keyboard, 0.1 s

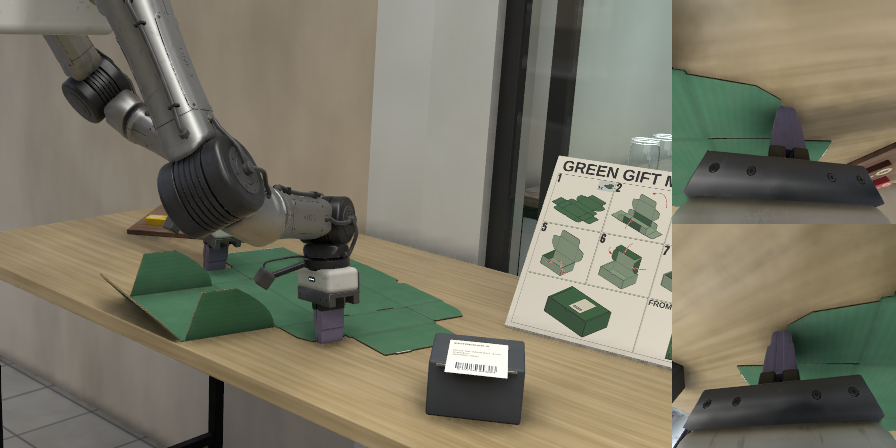R 13 519 1431, 8 99 -13, -52 15 84, 0. L -202 519 1783, -8 99 12, -52 -15 84, 0. Base. Camera 532, 1 24 97, 100 -4 0

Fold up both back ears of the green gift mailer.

R> r7 w1 L> d1 r7 s2
